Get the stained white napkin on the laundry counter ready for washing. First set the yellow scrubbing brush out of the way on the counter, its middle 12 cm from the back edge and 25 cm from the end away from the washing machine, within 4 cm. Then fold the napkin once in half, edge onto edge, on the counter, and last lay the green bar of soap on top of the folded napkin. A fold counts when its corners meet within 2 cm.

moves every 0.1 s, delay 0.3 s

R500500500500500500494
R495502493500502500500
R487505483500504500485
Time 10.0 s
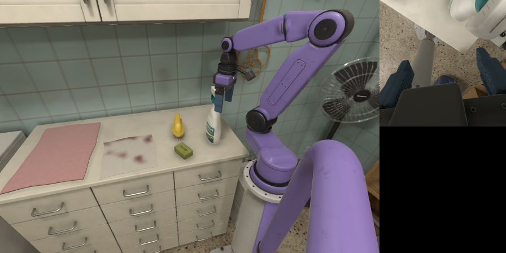C535 R536585410500600500551500586094e579511361

R477509481500509500500
R467514485500514500492
R464517498500517500500
R465517513500517500491
R468516525500518501500
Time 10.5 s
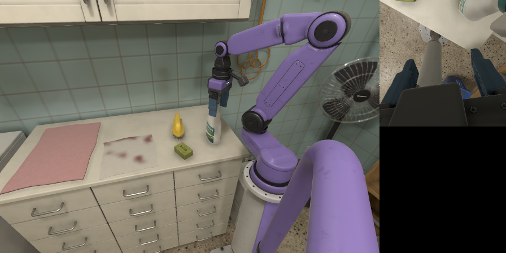C535 R529589404500600500560500580071e578512361

R471515531500518501500
R472515533500517501500
R473515533500517500500
R473515534500518500500
R473514534501518501500
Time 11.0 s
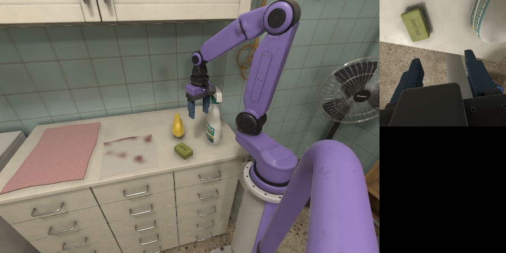C535 R511598414500600500583500556062e557507374

R473514533501518501500
R473515533501517500500
R475514531500516500500
R478511527500514501500
R486507518501509501500
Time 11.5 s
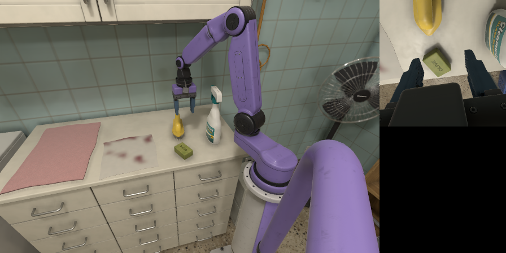C535 R495606432500600500597500525062e536510391

R494503508501504500500
hold
hold
R500502501
R500511508
